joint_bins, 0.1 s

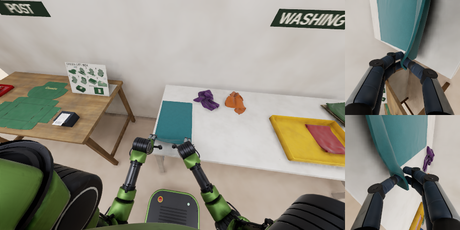R joints -37 -8 113 -9 -94 41, 481 -39 92, 81 -9 -59, 58 -7 81, 0, tips 0 -7 146, 12 9 148, -12 8 147. L joints -5 -19 125 -1 -91 2, 471 192 104, 81 -4 -59, -59 3 -81, 0, tips 0 7 146, 12 -6 148, -12 -4 147. Torso joints 642. Base. Head 8 52. Camera 106 11 861, 61 9 -79, 14 -99 0

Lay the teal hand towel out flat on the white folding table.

127 127 125 130 130 129 0 128 128 128 128 128 128 128 128 128 128 126 125 128 131 128 0 128 128 128 128 128 128 128 128 128 128 128 128 128 128 128
